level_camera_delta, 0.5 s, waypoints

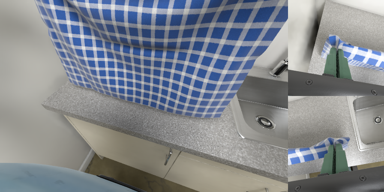R 228 -37 241, 16 85 50, 96 -1 -29, 3. L -307 -38 403, 20 79 58, 95 -2 -30, 2. Camera 395, 0 72 69, 100 0 0

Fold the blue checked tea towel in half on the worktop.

R518538553494500501502 L515538554500499500498
